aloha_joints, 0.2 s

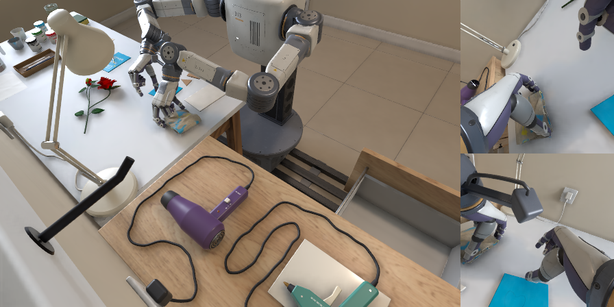R joints 76 65 -77 126 -140 49 -98, 559 -159 804, 31 42 -85, 94 0 34, 42, tips 12 2 125, 15 75 125, 6 44 75, -10 40 66, -21 39 60. L joints 81 11 -76 93 45 -102 71, 577 -20 765, -4 13 -99, -100 -4 3, 85, tips 10 13 122, 20 -81 124, 4 -92 125, -10 -41 66, -21 -39 60. Torso joints 441. Base. Camera 955 670 1445, -43 -45 -78, -65 76 -8
[1.419, 0.188, -1.322, 1.617, 0.785, -1.779, 1.245, 0.89, 0.010, 0.013, 0.122, 0.020, -0.081, 0.124, 0.004, -0.092, 0.125, -0.010, -0.041, 0.066, -0.021, -0.039, 0.060, 1.332, 1.126, -1.339, 2.203, -2.450, 0.858, -1.718, 0.44, 0.012, 0.002, 0.125, 0.015, 0.075, 0.125, 0.006, 0.044, 0.075, -0.010, 0.040, 0.066, -0.021, 0.039, 0.060, 0.441, 0.000, 0.000, 0.000]

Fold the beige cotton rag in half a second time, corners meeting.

[1.436, 0.189, -1.340, 1.593, 0.835, -1.765, 1.242, 0.87, 0.010, 0.013, 0.122, 0.020, -0.076, 0.125, 0.004, -0.092, 0.124, -0.010, -0.041, 0.066, -0.021, -0.039, 0.060, 1.330, 1.125, -1.340, 2.200, -2.452, 0.857, -1.718, 0.44, 0.011, 0.003, 0.125, 0.015, 0.075, 0.125, 0.005, 0.044, 0.074, -0.009, 0.040, 0.066, -0.021, 0.039, 0.059, 0.441, 0.000, 0.000, 0.000]
